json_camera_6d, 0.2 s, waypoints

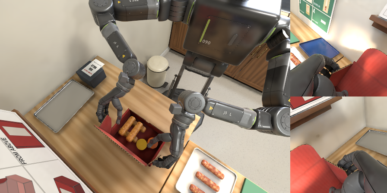R -135 97 525, 5 99 15, -99 3 11, 42, tips 15 19 124, 21 76 126, 4 75 125, -12 76 122, -28 77 110. L 29 199 467, -76 49 43, -35 -86 36, 43, tips 15 -19 125, 21 -77 125, 5 -77 125, -12 -75 121, -27 -77 110. Base. Camera 1539, -1 -48 -88
{"right": {"position": [-0.135, 0.097, 0.525], "rotation": [-0.101, 0.156, -0.983, -0.994, 0.033, 0.107], "gripper": 0.042, "thumb": [0.015, 0.019, 0.124], "index": [0.021, 0.076, 0.126], "middle": [0.004, 0.075, 0.125], "ring": [-0.012, 0.076, 0.122], "little": [-0.028, 0.077, 0.110]}, "left": {"position": [0.029, 0.199, 0.467], "rotation": [-0.548, -0.121, -0.828, -0.351, -0.865, 0.359], "gripper": 0.043, "thumb": [0.015, -0.019, 0.125], "index": [0.021, -0.077, 0.125], "middle": [0.005, -0.077, 0.125], "ring": [-0.012, -0.075, 0.121], "little": [-0.027, -0.077, 0.110]}, "base": [0.000, 0.000, 0.000]}

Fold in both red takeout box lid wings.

{"right": {"position": [-0.143, 0.068, 0.537], "rotation": [-0.014, 0.186, -0.982, -0.984, 0.173, 0.047], "gripper": 0.039, "thumb": [0.015, 0.019, 0.124], "index": [0.020, 0.073, 0.126], "middle": [0.004, 0.074, 0.125], "ring": [-0.012, 0.075, 0.122], "little": [-0.028, 0.077, 0.109]}, "left": {"position": [0.063, 0.195, 0.463], "rotation": [-0.603, -0.193, -0.774, -0.173, -0.915, 0.364], "gripper": 0.039, "thumb": [0.015, -0.020, 0.124], "index": [0.021, -0.072, 0.126], "middle": [0.004, -0.075, 0.125], "ring": [-0.013, -0.074, 0.122], "little": [-0.028, -0.076, 0.109]}, "base": [0.000, 0.000, 0.000]}
